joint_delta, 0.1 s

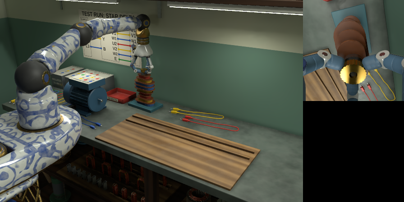R joints -23 75 -74 46 69 89 26, 689 16 184, 0 1 -100, 68 -73 -1, 28, tips 0 -22 132, 20 11 131, -20 10 131. Torso joints 588. Base. Camera -527 -944 693, 73 55 -39, 59 -80 -3

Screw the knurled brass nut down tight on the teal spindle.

R497513468499531511771485t500506497i492496495m507496496 B500500500
